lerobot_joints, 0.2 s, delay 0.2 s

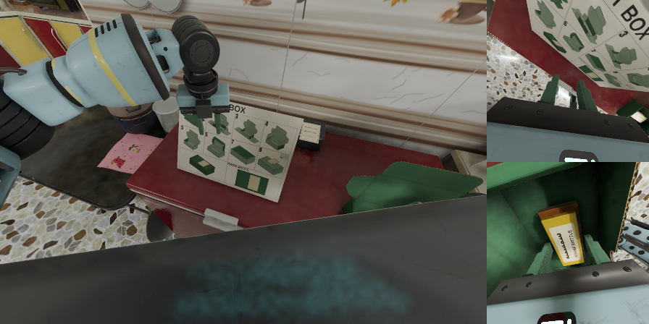R joints 80 104 -115 120 83 -42 129, 200 -478 32, 10 20 -97, -90 43 0, 63. L joints 101 14 -84 86 87 -96 68, 478 26 273, 7 2 -100, -5 -100 -2, 34. Torso joints 511. Base. Head -8 52. Camera 95 -11 607, 61 -9 -79, -14 -99 0
{"right_j1.pos": 80.1, "right_j2.pos": 104.0, "right_j3.pos": -114.8, "right_j4.pos": 119.9, "right_j5.pos": 82.5, "right_j6.pos": -41.9, "right_j7.pos": 128.7, "right_grip.pos": 57, "left_j1.pos": 101.0, "left_j2.pos": 13.9, "left_j3.pos": -84.2, "left_j4.pos": 85.5, "left_j5.pos": 87.4, "left_j6.pos": -96.2, "left_j7.pos": 68.2, "left_grip.pos": 31, "t1.pos": 511.2, "forward.pos": 0.0, "left.pos": 0.0, "turn_left.pos": 0.0, "pan.pos": -8.1, "tilt.pos": 52.1}

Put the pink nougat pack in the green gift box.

{"right_j1.pos": 80.5, "right_j2.pos": 107.1, "right_j3.pos": -111.1, "right_j4.pos": 122.6, "right_j5.pos": 84.2, "right_j6.pos": -46.0, "right_j7.pos": 127.9, "right_grip.pos": 57, "left_j1.pos": 101.0, "left_j2.pos": 13.9, "left_j3.pos": -84.2, "left_j4.pos": 85.6, "left_j5.pos": 87.4, "left_j6.pos": -96.2, "left_j7.pos": 68.3, "left_grip.pos": 31, "t1.pos": 511.2, "forward.pos": 0.0, "left.pos": 0.0, "turn_left.pos": 0.0, "pan.pos": -8.2, "tilt.pos": 52.1}
